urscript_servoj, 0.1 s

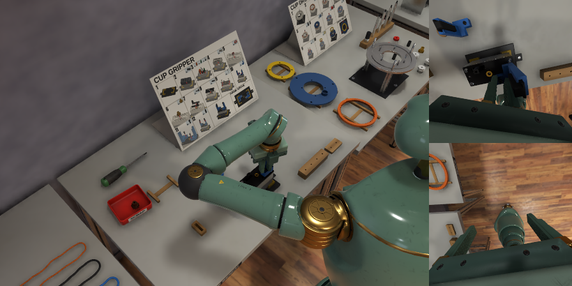R joints 143 84 -113 131 -119 129 -128, 330 -360 233, 0 0 -100, -77 -64 0, 110. L joints 98 58 -89 126 -126 109 36, 398 236 124, 0 0 -100, 6 -100 0, 15. Torso joints 304. Base. Camera -325 598 1184, 62 -17 -76, -26 -97 0
servoj([2.4970, 1.4646, -1.9712, 2.2871, -2.0739, 2.2599, -2.2422]) # right
rq_move(0) # right
servoj([1.7049, 1.0208, -1.5578, 2.2031, -2.1927, 1.9104, 0.6306]) # left
rq_move(220) # left
set_torso([0.304])
set_base([0.000, 0.000, 0.0000])

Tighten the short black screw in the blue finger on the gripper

servoj([1.7041, 1.0196, -1.5572, 2.2019, -2.1928, 1.9122, 0.6352]) # left
set_base([0.000, 0.000, 0.0002])
